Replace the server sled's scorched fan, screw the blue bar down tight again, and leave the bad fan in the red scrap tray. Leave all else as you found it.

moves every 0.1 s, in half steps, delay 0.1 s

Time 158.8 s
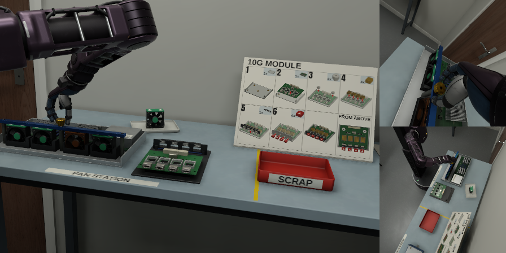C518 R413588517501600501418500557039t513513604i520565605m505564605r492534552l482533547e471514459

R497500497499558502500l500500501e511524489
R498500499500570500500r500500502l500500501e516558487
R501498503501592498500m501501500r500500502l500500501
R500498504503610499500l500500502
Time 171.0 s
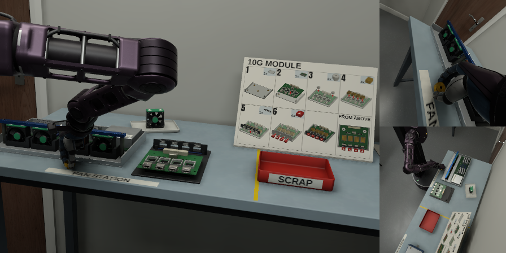C518 R427608490500600502445499583023t515522604i520557605m505558605r492536547l482535543e485532431

Rt498492500i500507500m500507500l500499503
Ri500504500m500504500r500498506l500498505
Rr500499503l500499503
hold
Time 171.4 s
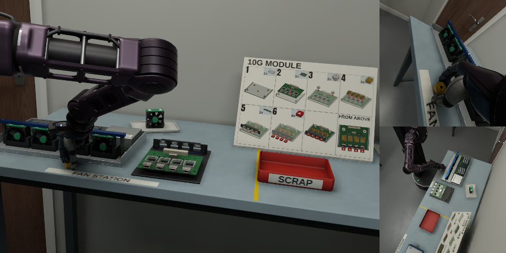C518 R427608489500600502445499583040t513513604i520565605m505566605r492535550l482534545e485532431

Rr500500502l500500501
hold
Rr500499503l501499503
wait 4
R497500501
hold
hold
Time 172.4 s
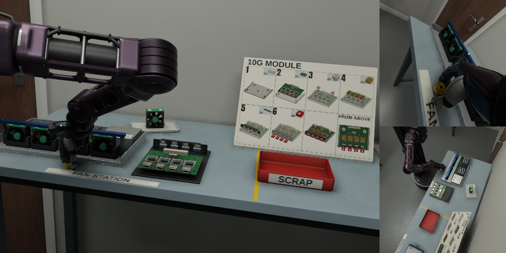C518 R427608490500600502445499583040t513513604i520565605m505566605r492533555l482532550e485532431

hold
R500482500
R500460500t500501500
R503434503t500507500i500497500m500497500l500501499
R506418507t500504500m500496500l500501500
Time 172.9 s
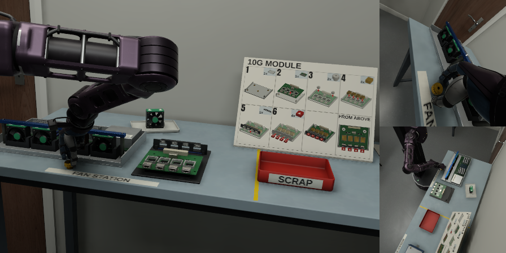C518 R427604490500600502445499583040t513513604i520565605m505566605r492533555l482532550e485530430

R515402511500506500500t500506500m500497500
R529396519500516500500t499500500i500498500m500498500
R552420535500540500500t500506499i500497500m500498500
R576450552500562500500t500499500i500499500m500499500
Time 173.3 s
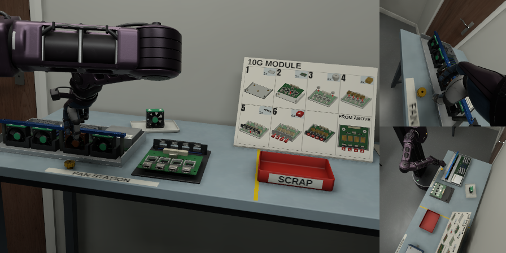C518 R431586492500600502449498586031t513518604i520562605m505562605r492533555l482533550e487524423

R585478560498574499500
R585492560500574500500e495490522
R575500554500564500500
R558504542501550498500
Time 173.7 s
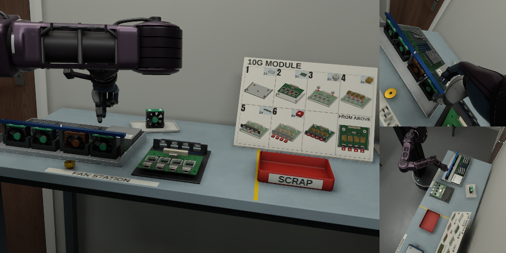C518 R448579503500600501493499600030t513518604i520561605m505561605r492533555l482533550e487522424

R535514524501532498500
R517518512501518498500
R505514504
R501508503
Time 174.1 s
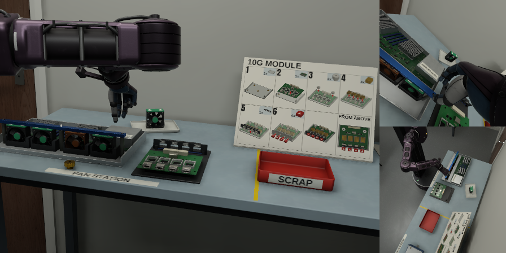C518 R457581509500600501518499598031t513518604i520561605m505561605r492533555l482533550e486522428

hold
hold
hold
R496514498500502500500
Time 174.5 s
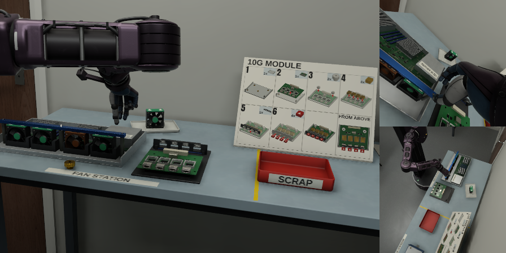C518 R457582510501600501519499598031t513518604i520561605m505561605r492533555l482533550e486522428

R498528499
R498536499t500505499i500498500m500498500
R498534499t499500500i500501500m500501500
R498528499t500505500i500498500m500498500
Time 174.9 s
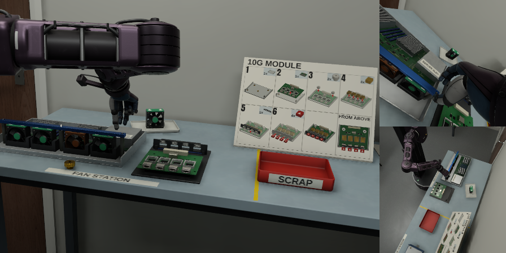C518 R457587510501600501520499598030t513518604i520561605m505561605r492533555l482533550e486524429

R497520501t500498500i500500501m500500501
R496514500t500499500i500499500
R496512498
R498508499
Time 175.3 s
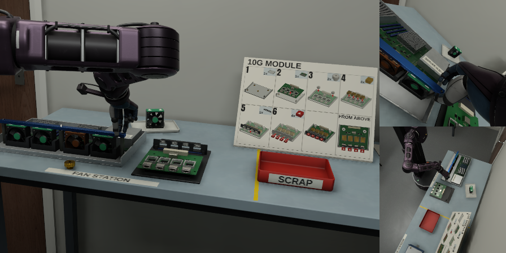C518 R457592510500600501520499598028t513519604i520560606m505560606r492533555l482533550e485525431

Rm500500499
hold
Rt500504500i500496500m500494499
Rm500495500
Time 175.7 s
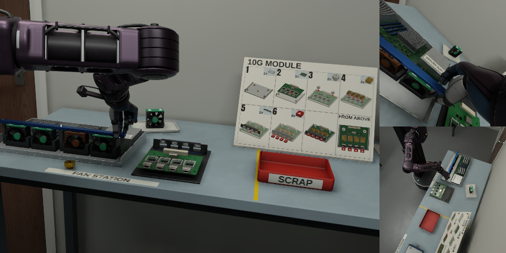C518 R457593510501600501520499598028t512519604i520560605m505560605r492533555l482533550e485526431

Ri500496500
Rt500503500i500496500m500496500
Rt500503500i500496500m500495500
Rt500503500i500496500
